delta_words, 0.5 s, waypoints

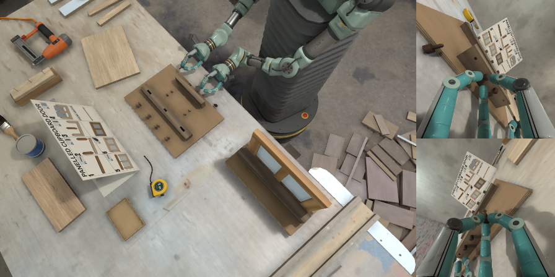R -165 1098 783, -76 9 -64, 7 100 6, 7, tips 0 -10 146, 11 6 146, -10 6 146. L -68 1103 660, -76 9 -65, -7 -100 -6, 18, tips 0 16 146, 18 -4 146, -11 -12 145. Base. Camera 1157, -4 94 34, 100 4 0

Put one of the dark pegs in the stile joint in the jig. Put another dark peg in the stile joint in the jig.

R left 8 up 2 away 10 tipaway 0 close 7t501515492i481489488m518489488 L left 8 away 4 cw 1 open 9t500505501i501493501m492502502 B500500500
